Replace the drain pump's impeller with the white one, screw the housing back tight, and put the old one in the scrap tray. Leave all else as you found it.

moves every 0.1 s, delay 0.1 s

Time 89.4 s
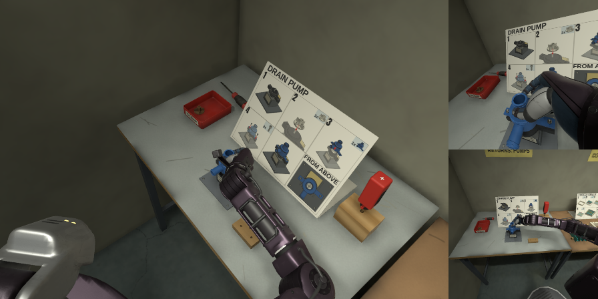C550 R502686399452563561580502561014t513521604i513558605m505538552r492536547l482535543e538671300

hold
hold
hold
hold
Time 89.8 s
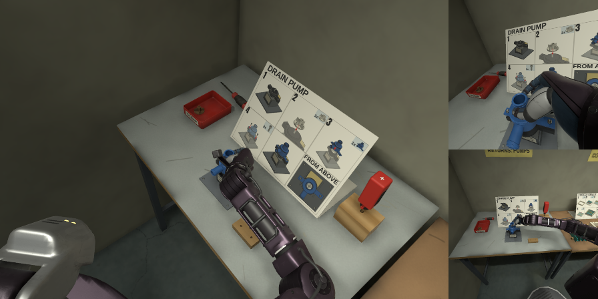C550 R502686399452563561580502561014t513521604i513558605m505538552r492536547l482535543e538671300

hold
R499500499500500499500
R499501499
R498502500
R498503500
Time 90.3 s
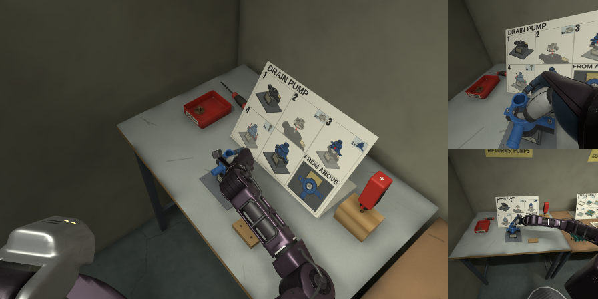C550 R502686399453563561580501561014t513521604i513558605m505538552r492536547l482535543e538671300

R498504500
R499505499
R499504499
R499504499
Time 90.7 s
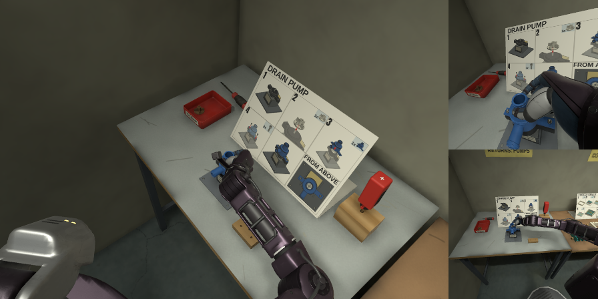C550 R502688399453563561580501561014t513521604i513558605m505538552r492536547l482535543e538672300

R499503500
R498502500
R498501500
R499501499
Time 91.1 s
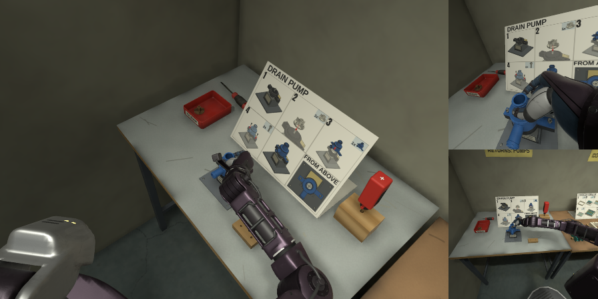C550 R502689399453563561580501561012t513522604i513556605m505538552r492536547l482535543e537673300

Rt501510498
Ri501490498
hold
Ri501489497
Rt500506499i501494499
Rt500501500i500499500
R499499499t500499500i500501500
R499498500t500497499i500503499
Rt499490499i500509499m500499502r500500501l500500501
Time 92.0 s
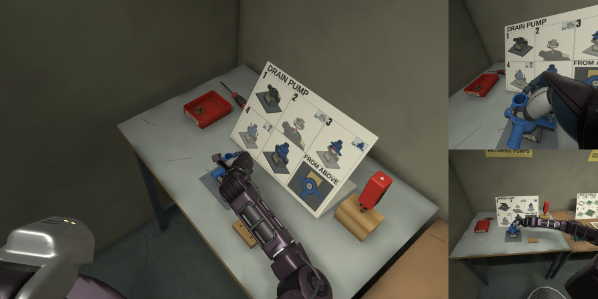C550 R502689399453563561580501561015t514520605i513558606m505538552r492536547l482535543e537673300

R499497500t499485499i500515499m500499505r500498505l501498504
Rt499489500i499511500m500500506r500499504l500499503
Rt500495500i500505500m500500505r500498504l500499505
Rm500500505r500499504
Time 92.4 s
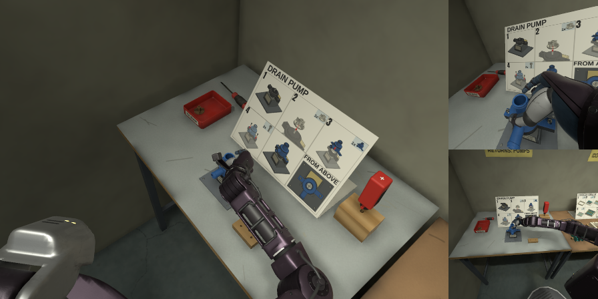C550 R502688399453563561580501561034t513507604i513572605m505537557r492534550l482534546e537672300

Ri500499500m500499504l501499503
Rr500500503l500500501
R500498498l500500501
R505487491l500500501e511491495
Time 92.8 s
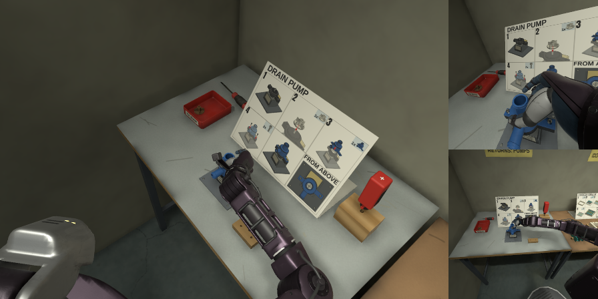C550 R502688399453563561580501561035t513506604i513572605m505536562r492533554l482533549e538672300

R513477483
R526479476500501500500
R536490471500503500500
R543499469501504501500e528498461
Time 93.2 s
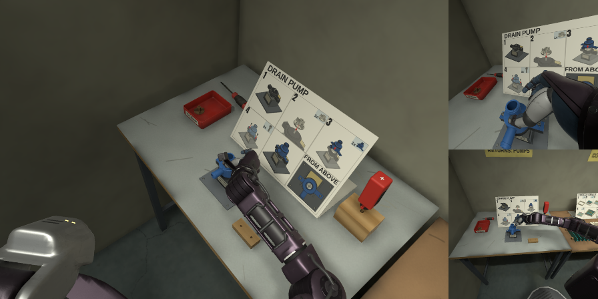C550 R508682393453563562580501560035t513506604i513571605m505536562r492533555l482533550e544669295

R546503469501504501500e527497457
R547503469501504501500e524496456
R546502469501504500500e520495456
R546502469501504500500e517493457
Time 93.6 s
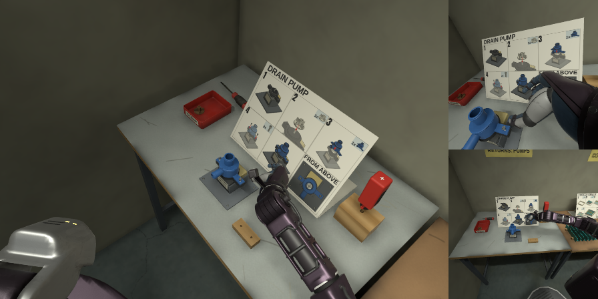C550 R526682381456562565583501555035t513506604i513571605m505536562r492533555l482533550e554668279

R546501469501504500500e515491456
R545502469501504500500e513489457
R544501469502504500500
R545501469501505501500
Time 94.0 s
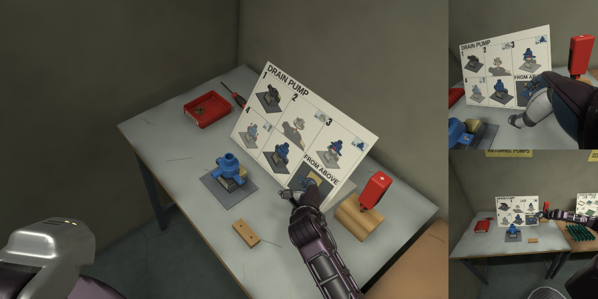C550 R545683368460561568586500550035t513506604i513571605m505536562r492533555l482533550e560665261

R545501469501505501500
R546502470501505500500
R547503470501504500500
R546501472501504500500
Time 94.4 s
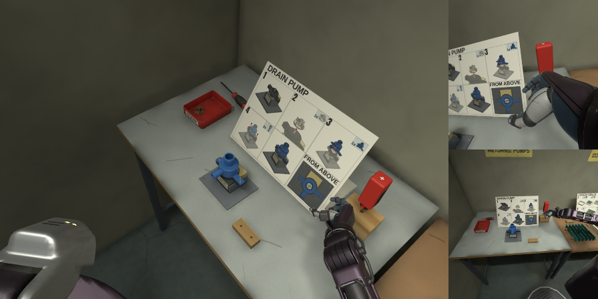C550 R564684355464559572590500545035t513506604i513571605m505536562r492533555l482533550e562660245

R545498475501504500500e501482478
R546494482501503500500
R548492489501503500500
R549491499
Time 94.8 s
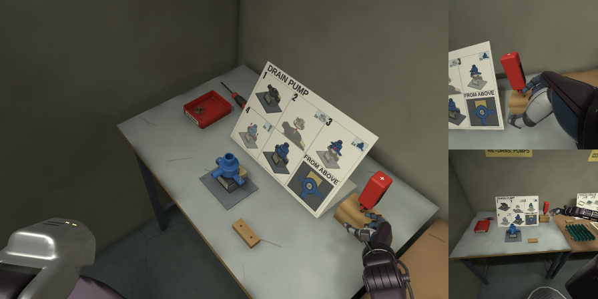C550 R583683345467558575592500540035t513506604i513571605m505536562r492533555l482533550e563653237

R545489507
R529490508
R512495504
R503498501
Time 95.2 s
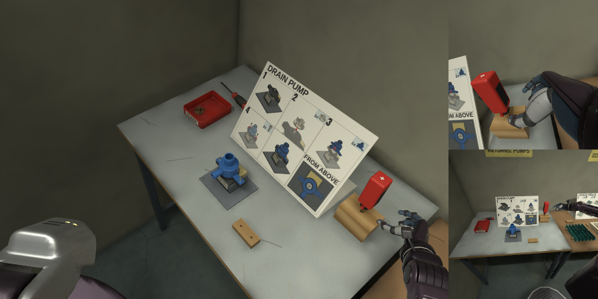C550 R601680345468557576592500539035t513506604i513571605m505536562r492533555l482533550e564651243

hold
R499500500
R498500500
hold
hold
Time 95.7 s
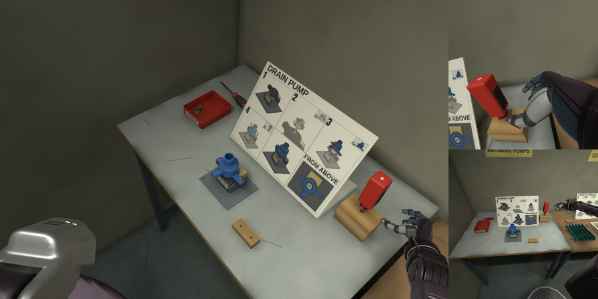C550 R602680346468557576592500539035t513506604i513571605m505536562r492533555l482533550e564651243

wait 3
R498499501
hold
hold
R498499500
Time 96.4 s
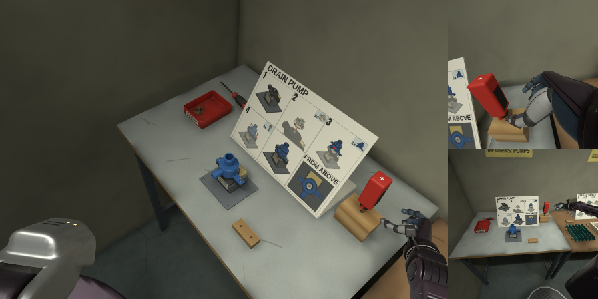C550 R602680346468557576592500539035t513506604i513571605m505536562r492533555l482533550e564651244

hold
Ri500501501m500500501
Rt500496501i501506501m499501510r500500503l500500501
Rt500490501i503511501m498508527r499501521l501497511
Rt500486500i504514499m498532539r498522542l499508532
Rt500488498i504511498m499550530r497552541l495535539
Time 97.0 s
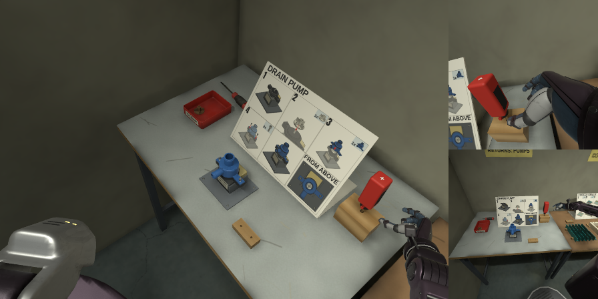C550 R602680346468557576592500539043t513502605i514579606m505537575r492532562l482531553e564651244

Rm500537514r499551523l493553523
Rm501522501r500530504
Rm500510500r500514498l500520495
Rl500509495
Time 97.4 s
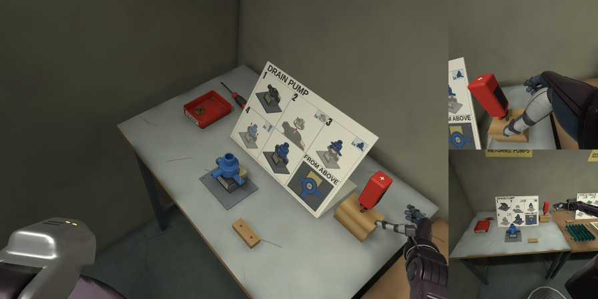C550 R602680346468557576592500539080t513490603i518589604m504583605r490583603l476579590e564651244

Rm500503500r500504499
hold
R499506509500496500500t500508501i500495501m500495499r500495500l500497502
R501517527499489500500
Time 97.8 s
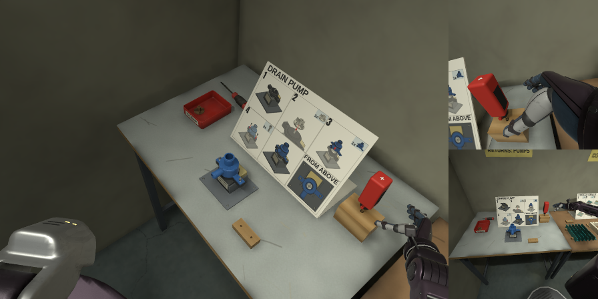C550 R602680346468557576592500539080t513490603i518589604m503590605r490590602l477585587e564651244

R497525539500484500500i500494501m500495500r500495500
R488527540500482500500t500504500i500498500m500499500r500495500
R484527530500486500500t500508501i500496500m500497500
R486526518500492500500t499500500i500498500m500497500
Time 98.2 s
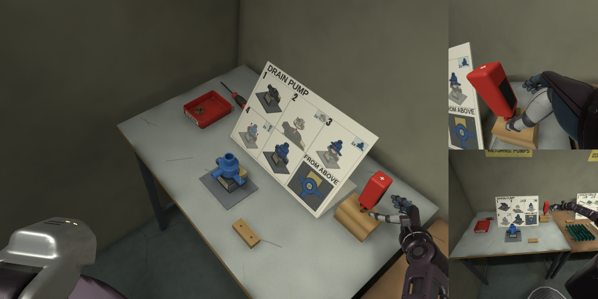C550 R601688358454557568583501556072t513498604i518582605m503584605r490583602l477582589e562659261

R489520507t500498500
R491510498t500496500
R491502494
R491499493
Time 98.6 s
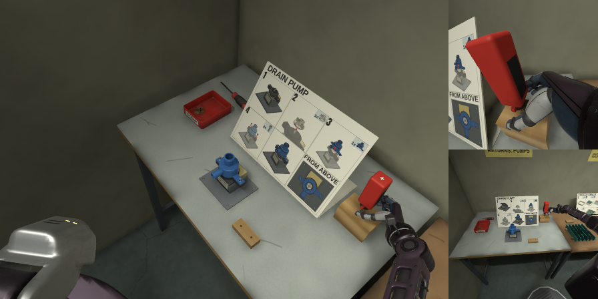C550 R596696363449557564579501562069t513499604i518581605m504581605r490581602l477582589e559664268

R492499494
R493499496
R494499497
Ri500495501
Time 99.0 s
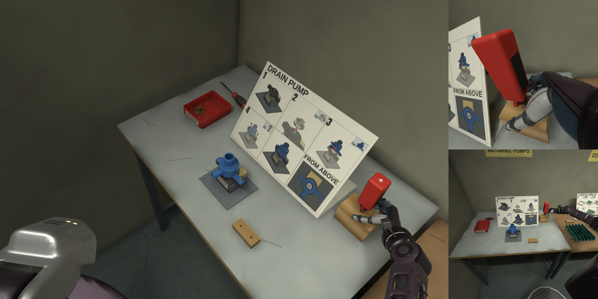C550 R594697361449557565579501561072t513498605i518585605m504581605r490581602l477582589e560664263

R499499501i500493501
R505497506i500497500
R507489509
R503478508i500501500
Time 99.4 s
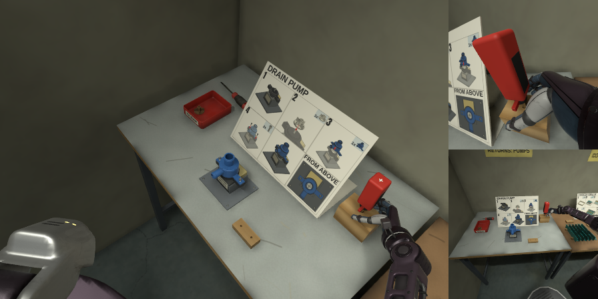C550 R594696361449557564579501561069t513498605i518579605m504581605r490581602l477582589e560665264

R499470505i500501500
R498468503i500501500
R498475502e505485499
R498486502
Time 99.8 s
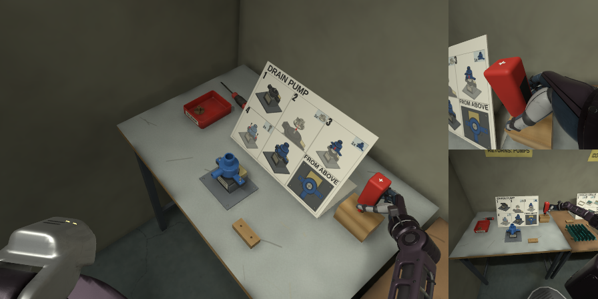C550 R595686364449557564579501561070t513498605i518580605m504581605r490581602l477582589e561660266

R498494501
hold
R498498499
hold
